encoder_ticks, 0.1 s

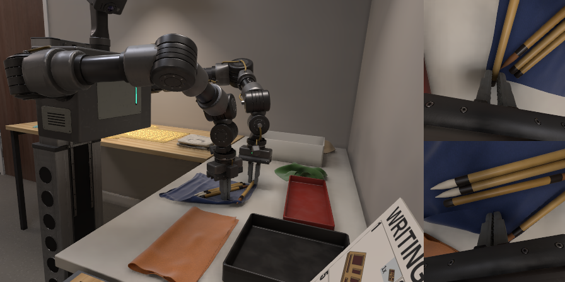R joints 100 -7 -120 86 -54 9 35, 505 42 795, 5 9 -100, 50 86 10, 2. L joints 100 22 -120 92 -64 8 69, 555 204 806, 0 0 -100, -100 0 0, 11. Torso joints 656. Base. Camera 769 -762 1161, -36 91 -22, 92 38 5
3184,1966,679,3029,1431,2145,2448,2,3185,2302,687,3095,1323,2142,2835,11,656,0,0,2048

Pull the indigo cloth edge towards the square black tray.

3196,1963,674,3029,1430,2159,2414,1,3185,2304,686,3095,1323,2141,2833,6,656,0,0,2048
